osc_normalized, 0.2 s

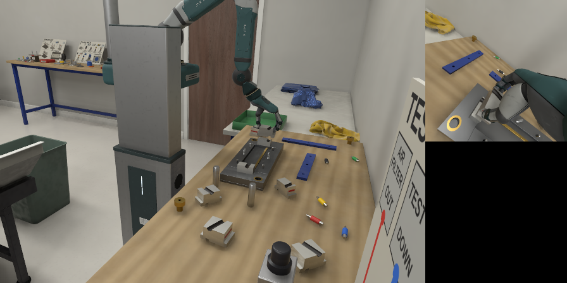R 173 -398 112, 12 2 -99, 6 -100 -1, 50, tips 17 16 125, 21 80 125, 5 81 125. Base. Camera -983 -659 490, 85 37 -36, 41 -91 4

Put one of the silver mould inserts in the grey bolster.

[-0.100, 0.036, -0.054, 0.000, -0.012, -0.053, 0.27, 0.000, 0.000, 0.000, 0.000, 0.000, 0.000, 0.000, 0.000, 0.000, 0.000, 0.000, 0.000]
